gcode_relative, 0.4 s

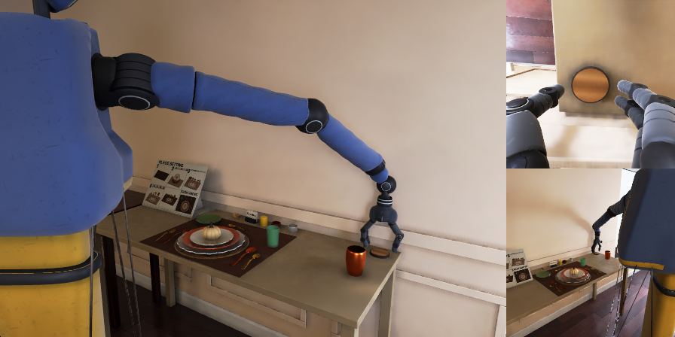R 411 -1127 45, 1 2 -100, 58 81 2, 92, tips 0 -58 177, 15 57 178, -15 56 178. Base. Camera -981 -546 676, 98 -3 -21, -3 -100 0

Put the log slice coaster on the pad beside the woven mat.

G91 G1 X-0.5 Y1.7 Z-23.7 A0.0 B0.0 C0.0 S92.3
